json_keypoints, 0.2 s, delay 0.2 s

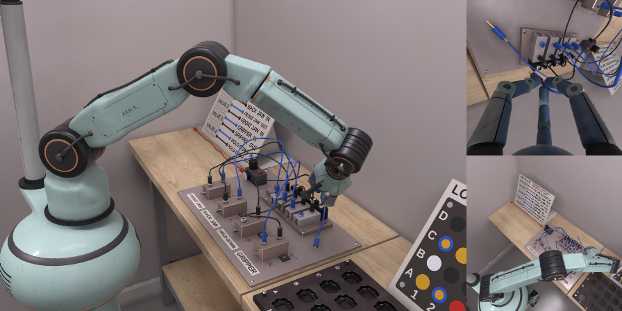R 513 -313 146, 33 56 -76, 37 66 65, 8, tips 0 -16 147, 9 5 148, -9 5 147. Camera -279 -1015 755, 53 73 -44, 81 -59 -2
{"arm": {"points": [473.0, -380.0, 237.1, 507.5, -322.5, 136.6, 517.8, -304.1, 154.5], "thumb": [0.0, -15.6, 146.9], "index": [8.6, 4.7, 147.6], "middle": [-9.0, 4.7, 147.3]}}

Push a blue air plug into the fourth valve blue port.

{"arm": {"points": [468.7, -359.7, 227.5, 496.9, -295.4, 129.4, 507.0, -280.0, 145.5], "thumb": [0.0, -15.6, 147.0], "index": [7.0, 4.4, 146.0], "middle": [-7.4, 3.7, 146.2]}}
